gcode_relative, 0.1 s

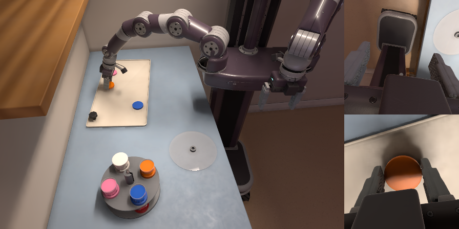R -133 -736 35, -2 -25 -97, -100 6 0, 58. L 348 -7 323, 0 0 -100, 0 -100 0, 94. Base. Camera 914 -360 853, -70 0 -72, 0 100 0

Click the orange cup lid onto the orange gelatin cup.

T1 G91 G1 X21.1 Y9.6 Z5.8 A0.0 B0.0 C0.0 S43.2
T2 G91 G1 X0.5 Y0.3 Z-0.1
